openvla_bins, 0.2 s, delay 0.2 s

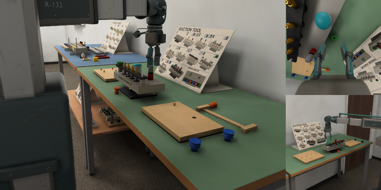R 46 -137 1013, -2 95 32, 56 -25 79, 45. Base. Camera 1109, 2 -95 -32

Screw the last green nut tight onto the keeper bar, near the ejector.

128 143 133 129 99 118 119 128 128 128
